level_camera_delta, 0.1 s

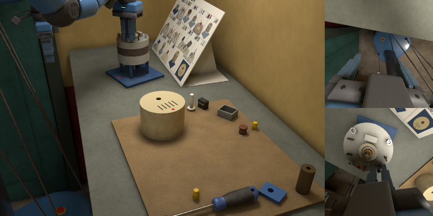R -122 379 1136, -1 100 -1, 90 0 -45, 16. L -404 430 1102, 0 100 0, 28 0 -96, 94. Base. Camera 1406, 0 51 86, 100 1 0

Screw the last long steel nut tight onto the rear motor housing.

R499500500500447500500 L500500500 B500500500
